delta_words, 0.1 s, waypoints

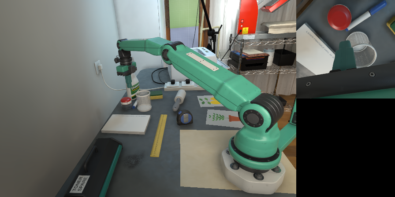R -137 346 940, 0 100 0, 56 0 83, 0. Camera 490, -4 42 91, 100 9 0

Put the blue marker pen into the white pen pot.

R down 6 away 1 ccw 3
